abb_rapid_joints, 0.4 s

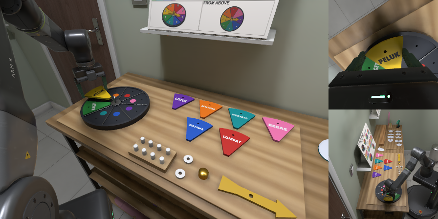R joints -81 50 71 3 56 -23, 202 580 66, -4 6 -100, 98 21 -3, 94. Torso joints 405. Base. Camera 241 -153 444, 30 73 -61, 91 -41 -5
MoveAbsJ [-81.4,50.0,70.7,3.4,55.9,-22.8], vmax, fine, tool0;
g_MoveTo 94.4;
Set_torso [405.0];
Set_base [0.0,0.0,0.0];

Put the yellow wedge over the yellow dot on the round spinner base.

MoveAbsJ [-81.3,50.1,70.9,3.4,55.6,-22.7], vmax, fine, tool0;
g_MoveTo 86.0;
